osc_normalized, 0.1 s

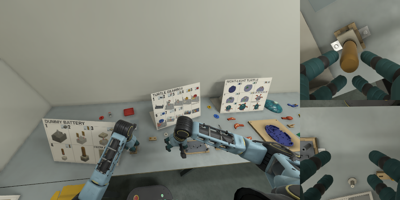R 332 -164 147, 0 0 -100, 0 100 0, 48, tips 19 -32 131, 19 32 131, -19 32 131, -19 -32 131. L 369 95 104, 1 1 -100, -45 -89 -1, 27, tips 18 21 131, 19 -22 132, -19 -12 129, -19 11 128. Base. Camera 133 -8 742, 70 -5 -72, -8 -100 0

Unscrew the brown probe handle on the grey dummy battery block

[0.000, 0.000, 0.000, 0.000, 0.000, 0.000, 0.13, 0.000, 0.000, 0.000, 0.000, 0.000, 0.000, 0.000, 0.000, 0.000, 0.000, 0.000, 0.000, 0.025, 0.018, -0.001, 0.005, 0.009, -0.336, 0.40, 0.000, 0.000, 0.000, 0.000, 0.012, 0.000, 0.000, 0.000, 0.000, 0.000, 0.000, 0.000, 0.000, 0.000, 0.000]
